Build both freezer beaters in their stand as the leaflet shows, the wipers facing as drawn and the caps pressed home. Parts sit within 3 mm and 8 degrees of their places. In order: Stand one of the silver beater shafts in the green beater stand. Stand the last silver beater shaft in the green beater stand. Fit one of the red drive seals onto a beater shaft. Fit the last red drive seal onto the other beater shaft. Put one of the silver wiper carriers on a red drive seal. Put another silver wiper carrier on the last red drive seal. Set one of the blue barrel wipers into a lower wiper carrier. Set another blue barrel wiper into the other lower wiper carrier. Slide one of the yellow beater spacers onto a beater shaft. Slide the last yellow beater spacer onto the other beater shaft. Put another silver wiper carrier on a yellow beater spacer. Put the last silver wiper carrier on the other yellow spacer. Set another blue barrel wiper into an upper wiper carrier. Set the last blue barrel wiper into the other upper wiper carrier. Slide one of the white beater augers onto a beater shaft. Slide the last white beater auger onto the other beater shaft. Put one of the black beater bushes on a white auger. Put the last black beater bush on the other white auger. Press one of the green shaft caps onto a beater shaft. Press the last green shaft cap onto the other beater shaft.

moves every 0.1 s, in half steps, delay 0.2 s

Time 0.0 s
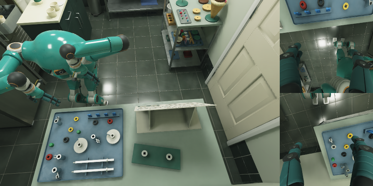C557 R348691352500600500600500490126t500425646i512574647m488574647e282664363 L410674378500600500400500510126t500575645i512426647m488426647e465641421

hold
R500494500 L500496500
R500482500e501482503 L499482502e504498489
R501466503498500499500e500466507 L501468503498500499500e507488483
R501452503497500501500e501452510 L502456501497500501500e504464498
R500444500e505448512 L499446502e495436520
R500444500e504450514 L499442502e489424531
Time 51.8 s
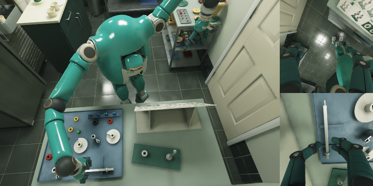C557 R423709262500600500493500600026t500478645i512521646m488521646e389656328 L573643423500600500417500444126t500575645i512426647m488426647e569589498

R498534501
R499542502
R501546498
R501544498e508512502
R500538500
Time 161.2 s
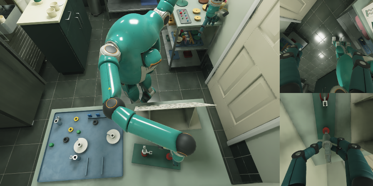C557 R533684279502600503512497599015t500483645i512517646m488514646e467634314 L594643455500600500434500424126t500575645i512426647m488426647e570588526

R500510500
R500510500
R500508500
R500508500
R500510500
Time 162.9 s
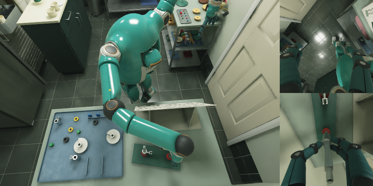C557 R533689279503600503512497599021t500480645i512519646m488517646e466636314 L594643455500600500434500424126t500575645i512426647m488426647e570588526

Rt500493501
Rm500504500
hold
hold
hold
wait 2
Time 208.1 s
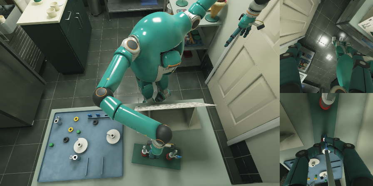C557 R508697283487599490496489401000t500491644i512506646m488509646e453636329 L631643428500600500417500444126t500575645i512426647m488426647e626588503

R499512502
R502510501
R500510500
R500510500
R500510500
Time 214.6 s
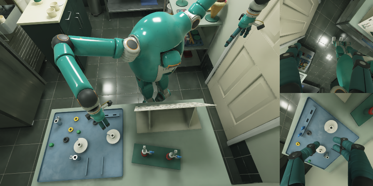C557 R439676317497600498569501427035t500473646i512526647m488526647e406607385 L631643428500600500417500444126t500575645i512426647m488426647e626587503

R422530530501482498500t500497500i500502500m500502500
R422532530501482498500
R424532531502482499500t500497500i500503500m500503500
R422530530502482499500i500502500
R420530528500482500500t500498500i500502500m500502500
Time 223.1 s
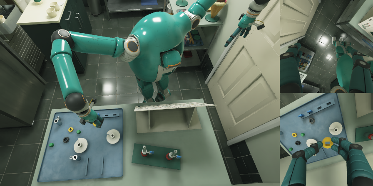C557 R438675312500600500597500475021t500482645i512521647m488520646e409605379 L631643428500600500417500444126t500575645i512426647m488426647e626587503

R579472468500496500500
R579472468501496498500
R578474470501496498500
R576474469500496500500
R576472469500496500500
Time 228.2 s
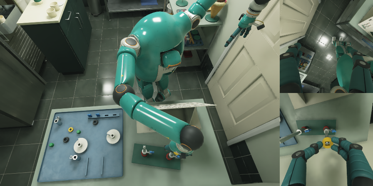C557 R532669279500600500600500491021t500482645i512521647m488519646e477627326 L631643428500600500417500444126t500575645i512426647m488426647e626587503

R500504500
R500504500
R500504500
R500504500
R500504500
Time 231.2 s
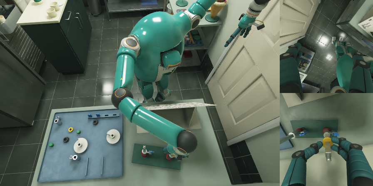C557 R532683279500600500600500491021t500482645i512521646m488519646e474633326 L631643428500600500417500444126t500575645i512426647m488426647e626587503

R498510499
R499510498
R501512498
R502512501
R501510502
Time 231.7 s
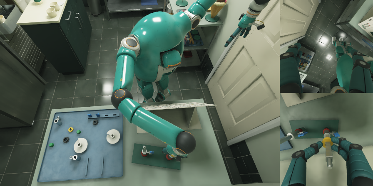C557 R532686279500600500600500491021t500482645i512521646m488519646e474635325 L631643428500600500417500444126t500575645i512426647m488426647e626587503

R499510502
R500510500
R500508500
hold
R500502500
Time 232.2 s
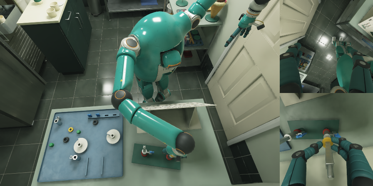C557 R532689279500600500600500491021t500482645i512521646m488519646e474636325 L631643428500600500417500444126t500575645i512426647m488426647e626587503

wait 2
Rt500506498i500494498m500495498
Rt500501500i500499500m500499500
Rt500499500i500502500m500502500
Rt500498500i500503500m500503500
Rt500497500i500504500m500504500
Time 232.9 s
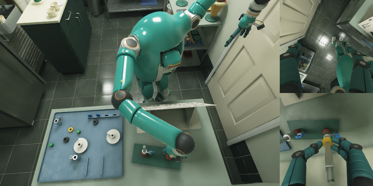C557 R532689279500600500600500491022t500481646i512521647m488520646e474636325 L631643428500600500417500444126t500575645i512426647m488426647e626587503

Rt500490500i500508500m500508500
Rt500488500i500509500m500509500
Rt500491500i500505500
Ri500502500
hold
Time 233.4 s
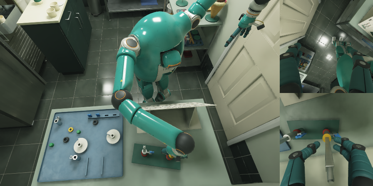C557 R532689279500600500600500491042t500470646i512530647m488529647e474636325 L631643428500600500417500444126t500575645i512426647m488426647e626587503

hold
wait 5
R499484502
R499466502
R500448500
R500434500
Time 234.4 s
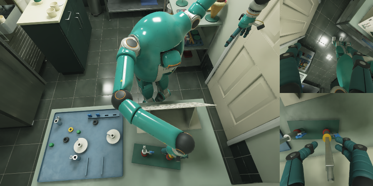C557 R532687279500600500600500491046t500468646i512531647m488531646e474635325 L631643428500600500417500444126t500575645i512426647m488426647e626587503

R498422501
R492418506
R479426512e484460505
R463438518500502500500
R440464524500504500500
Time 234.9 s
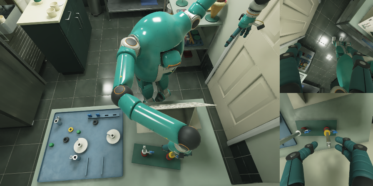C557 R531668280500600500600500491046t500468646i512531647m488531646e473625326 L631643428500600500417500444126t500575645i512426647m488426647e626587503

R425482527501504498500
R416496529502506501500
R414496528502506501500
R416496529502506501500
R416494527
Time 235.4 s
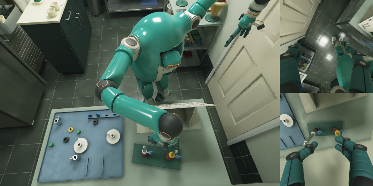C557 R512661287500600500599500487046t500468646i512531647m488531646e452623331 L631643428500600500417500444126t500575645i512426647m488426647e626588503

R416496527502504501500
R416498527500506500500
R417508525500506500500
R418518523502506501500
R419522519502506501500
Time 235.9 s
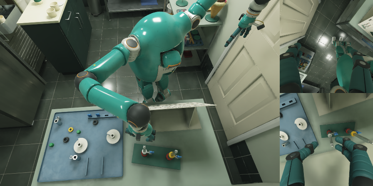C557 R489660295500600499598500482046t500468646i512531647m488531646e431620342 L631643428500600500417500444126t500575645i512426647m488426647e626588503

R421522518500506500500
R421524520500506500500
R418526521500506500500
R418528521500508500500
R421530520500508500500
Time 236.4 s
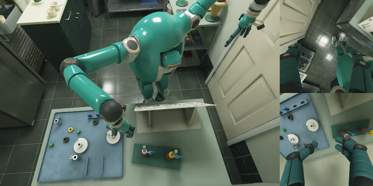C557 R467666300500600500597500476046t500468646i512531647m488531646e417614358 L631643428500600500417500444126t500575645i512426647m488426647e626588503

R419530519502506501500
R417526518502506501500e476484549
R419528519500506500500
R421530520500506500500
R418532521500506500500
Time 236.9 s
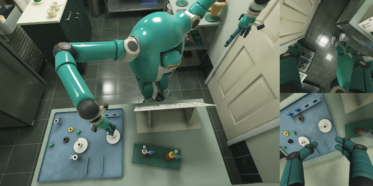C557 R444674306500600500595500470046t500468646i512531647m488531646e410608373 L631643428500600500417500444126t500575645i512426647m488426647e626587503

R419526519500506500500
R417528518499506502500
R417528518500506500500
R415528518500508500500
R416528516500508500500
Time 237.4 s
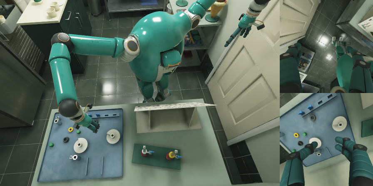C557 R422682311500600500594500465046t500468646i512531647m488531646e408605383 L631643428500600500417500444126t500575645i512426647m488426647e626587503

R416528516499506502500
R417526518499506502500
R418526521500506500500
R421530520500506500500
R428546516e494520492
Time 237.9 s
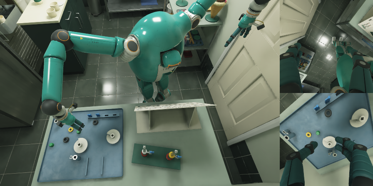C557 R399690316500600500591500459046t500468646i512531647m488531646e407605385 L631643428500600500417500444126t500575645i512426647m488426647e626587503

R439562515499504502500
R443566514
R447564515500502500500
R461566511500502500500
R475564505
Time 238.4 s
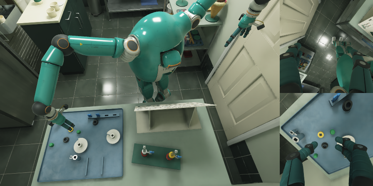C557 R380704320500600500590500455046t500468646i512531647m488531646e406611380 L631643428500600500417500444126t500575645i512426647m488426647e626587503

R489552501
R498536499
R500518500
hold
hold
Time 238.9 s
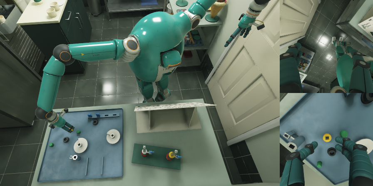C557 R376718321501600500589500455046t500468646i512531647m488531646e407616373 L631643428500600500417500444126t500575645i512426647m488426647e626587503

hold
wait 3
R500506500
R500510500
R502516499
R503520497
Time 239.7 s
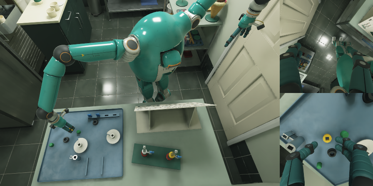C557 R376719321500600500589500455046t500468646i512531647m488531646e407616372 L631643428500600500417500444126t500575645i512426647m488426647e626587503

R501522496
R501524498
R500520500
R499512502
R499506502
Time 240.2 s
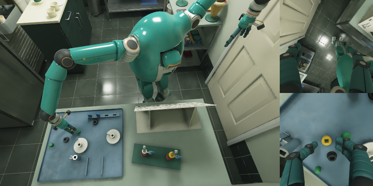C557 R376725321500600500589500455046t500468646i512531647m488531646e409619368 L631643428500600500417500444126t500575645i512426647m488426647e626587503

hold
R500500500
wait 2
R500502500
Re504498493
R500504500
R500506500
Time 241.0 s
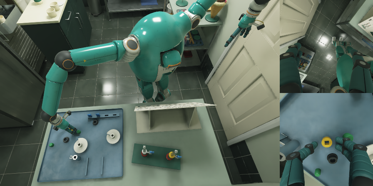C557 R376726321500600500589500455046t500468646i512531647m488531646e410619366 L631643428500600500417500444126t500575645i512426647m488426647e626587503

R501504498
R500504500
R500504500
R498504499
R500504500
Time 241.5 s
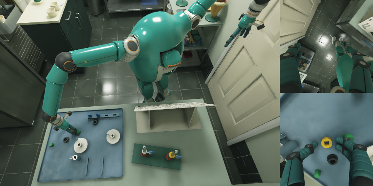C557 R376727321500600500589500455046t500468646i512531647m488531646e410619365 L631643428500600500417500444126t500575645i512426647m488426647e626587503

R500500500
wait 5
Rt500502500i500499500m500499500
Rt500506500i500495500m500495500
hold
Rt500506500i500495500m500495500
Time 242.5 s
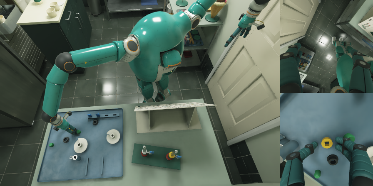C557 R376728321500600500589500455045t500469646i512530647m488531646e410619365 L631643428500600500417500444126t500575645i512426647m488426647e626587503

Rt500506500i500495500m500495500
Rt500506500i500495500m500495500
Rt500506499i500495500m500495500
Rt500506499i500495500m500495500
Rt500506500i500495500m500495500
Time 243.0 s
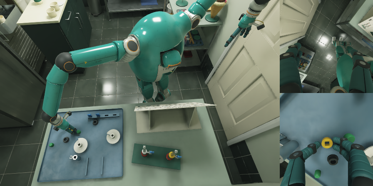C557 R376727321500600500589500455028t500477646i512523647m488523646e410619365 L631643428500600500417500444126t500575645i512426647m488426647e626587503

Rt500501500i500499500m500495500
R500500500t500503499i500497499m500498499
Rt500508497i500493498m500495498
Rt500513495i500490497m500492497
Rt500514494i500490496m500491497
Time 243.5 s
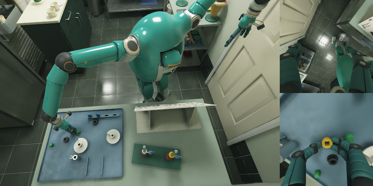C557 R376727321500600500589500455023t500480646i512521647m488520647e410619365 L631643428500600500417500444126t500575645i512426647m488426647e626587503

Rt500514495i500489496m500490497
Rt500513495
hold
hold
R500484500
R500466500
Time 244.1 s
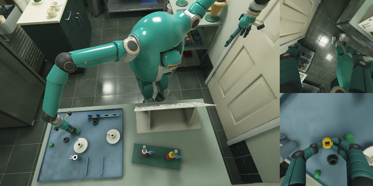C557 R376727321500600500589500455021t500482645i512520647m488519646e410619365 L631643428500600500417500444126t500575645i512426647m488426647e626587503

R498448501
R502436499
R524436491500498500500
R547442483500494500500
R561446479500492500500
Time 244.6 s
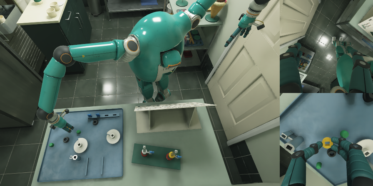C557 R377715321500600500589500455021t500482645i512520647m488519646e407613375 L631643428500600500417500444126t500575645i512426647m488426647e626587503

R563448478500492500500
R566450476500492500500
R568450477500492500500
R568450477501492498500
R567450479501494498500
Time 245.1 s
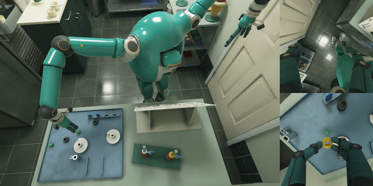C557 R394700315500600499592500462021t500482645i512520647m488519646e407607380 L631643428500600500417500444126t500575645i512426647m488426647e626587503

R569452479501494498500
R568452477500492500500
R566450476500490500500
R566448476502492499500
R568450477501492498500
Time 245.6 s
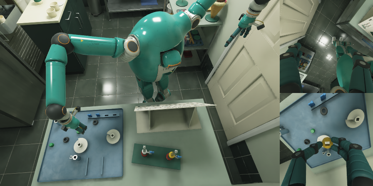C557 R412687309500600499595500468021t500482645i512520647m488519646e408606380 L631643428500600500417500444126t500575645i512426647m488426647e626587503

R572456478500492500500
R575466479500494500500
R579476480500494500500
R582478479500494500500
R582476479500492500500
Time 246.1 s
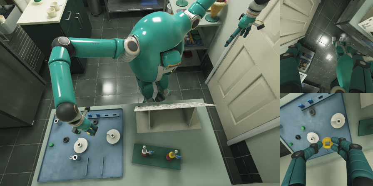C557 R432675303500600500597500475021t500482645i512520646m488519646e411608373 L631643428500600500417500444126t500575645i512426647m488426647e626587503

R582476477501492498500
R580478477501494498500
R581480475500494500500
R582480473500494500500
R582478473500494500500
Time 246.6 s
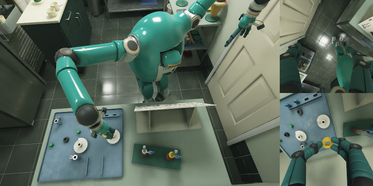C557 R454668297500600500598500481021t500482645i512520646m488519646e417614359 L631643428500600500417500444126t500575645i512426647m488426647e626587503

R581476475500494500500
R579476474500494500500
R577478474500494500500
R579482476500494500500
R578486478500494500500e563506459
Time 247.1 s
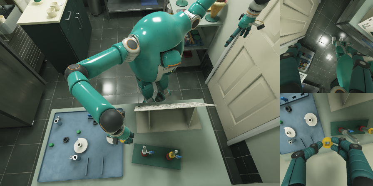C557 R477662289500600500599500487021t500482645i512520646m488519646e431621343 L631643428500600500417500444126t500575645i512426647m488426647e626587503

R571502480
R560518481
R541528488
R523524494498500499500
R509516499
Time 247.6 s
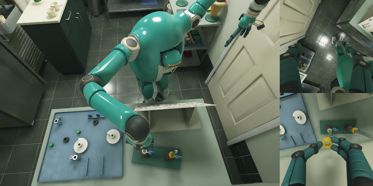C557 R496663284500600501600500490021t500482645i512520646m488519646e445624334 L631643428500600500417500444126t500575645i512426647m488426647e626587503

hold
hold
hold
hold
hold
hold
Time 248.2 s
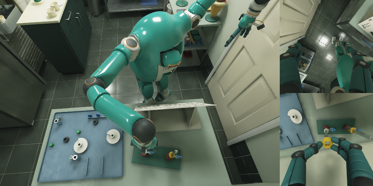C557 R497665283500600500600500490021t500482645i512520646m488519646e445625333 L631643428500600500417500444126t500575645i512426647m488426647e626587503

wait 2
R498500501500502500500
R495502503500506500500
R495502503500506500500
R498502501500504500500
R500502500
R500506500
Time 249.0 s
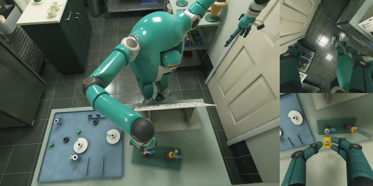C557 R496666284500600500599500486021t500482645i512520646m488519646e444625334 L631643428500600500417500444126t500575645i512426647m488426647e626587503

R500508500
R498508499
R498508499
R500508500
R502506501
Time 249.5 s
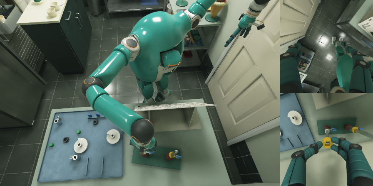C557 R496668284500600500599500486021t500482645i512520646m488519646e444625334 L631643428500600500417500444126t500575645i512426647m488426647e626587503

R502506501
R500506500
hold
hold
hold
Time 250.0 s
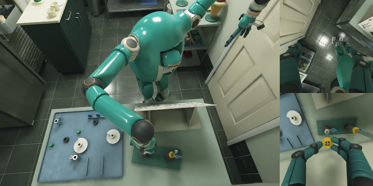C557 R496669284500600500599500486021t500482645i512520646m488519646e443626334 L631643428500600500417500444126t500575645i512426647m488426647e626587503

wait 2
R501502498
R502502499
R502504499
R502504499
R501504498
R500504500
R500504500
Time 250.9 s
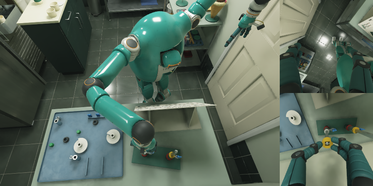C557 R497670283500600500599500486021t500482645i512520646m488519646e444626334 L631643428500600500417500444126t500575645i512426647m488426647e626587503

R500504500
R500504500
R499504502
R499504502
R500504500
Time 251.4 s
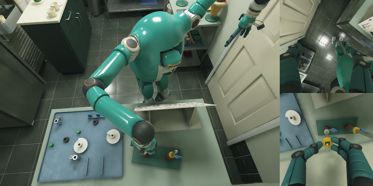C557 R497671283500600500599500486021t500482645i512520646m488519646e444627334 L631643428500600500417500444126t500575645i512426647m488426647e626587503

R500506500
R500508500
R500510500
R500510500
R500510500
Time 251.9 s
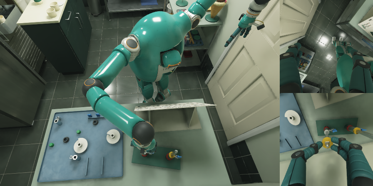C557 R497673283500600500599500486021t500482645i512520646m488519646e443627334 L631643428500600500417500444126t500575645i512426647m488426647e626587503

R500510500
R500512500
R500512500
R500512500
R500512500
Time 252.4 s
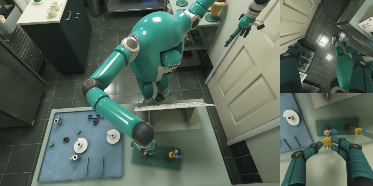C557 R497676283500600500599500486021t500482645i512520646m488519646e443628334 L631643428500600500417500444126t500575645i512426647m488426647e626587503

R500510500
R500510500
R500510500
R499510502
R499510502
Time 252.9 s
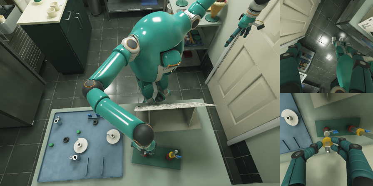C557 R497679283500600500599500486021t500482645i512520646m488519646e442629334 L631643428500600500417500444126t500575645i512426647m488426647e626587503

R500512500
R501512498
R501512498
R500510500
R500510500
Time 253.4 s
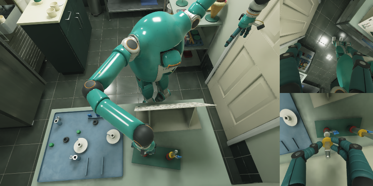C557 R497682283500600500599500486021t500482645i512520646m488519646e442631334 L631643428500600500417500444126t500575645i512426647m488426647e626587503

R500510500
R500510500
R500510500
R500510500
R500512500
